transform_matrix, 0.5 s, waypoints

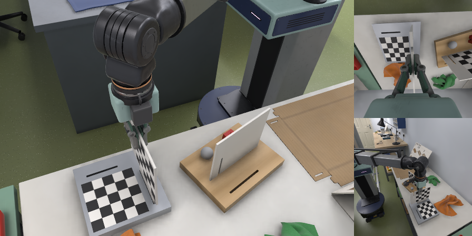R 701 526 149, 0 0 -100, -100 1 0, 3. Camera 799 894 615, -30 -61 -73, -91 41 3
matrix: -0.006 -1.000 -0.005 0.701 -1.000 0.006 0.000 0.526 0.000 0.005 -1.000 0.149; gripper: 0.003

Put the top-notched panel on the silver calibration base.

matrix: -0.011 -1.000 -0.003 0.701 -1.000 0.011 0.001 0.526 -0.001 0.003 -1.000 0.136; gripper: 0.000
